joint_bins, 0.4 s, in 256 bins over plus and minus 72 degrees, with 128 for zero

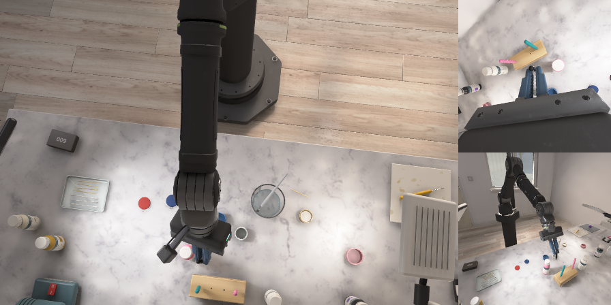R joints -49 55 59 1 34 19, 539 602 150, 34 40 -85, 53 -83 -18, 8. Camera 471 629 1007, -13 -19 -97, -79 61 -2

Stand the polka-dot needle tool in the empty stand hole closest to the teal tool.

124 141 106 113 136 125 0
